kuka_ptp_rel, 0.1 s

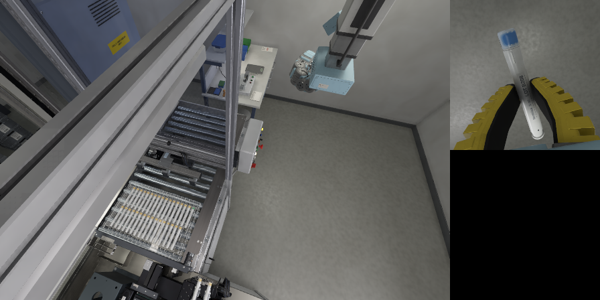R joints -57 33 36 -6 -10 -23 -109, 717 50 128, 0 0 -100, 99 11 0, 16. Torso joints 426. Base. Camera -1117 269 1379, 51 18 -84, 33 -94 0

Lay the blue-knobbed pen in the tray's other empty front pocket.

PTP_REL {A1 0.07, A2 -0.01, A3 -0.04, A4 0.02, A5 0.02, A6 -0.01, A7 -0.01}
GRIP(11.9)
SET_base({forward -33.6, left -0.2, turn_left 0.00})
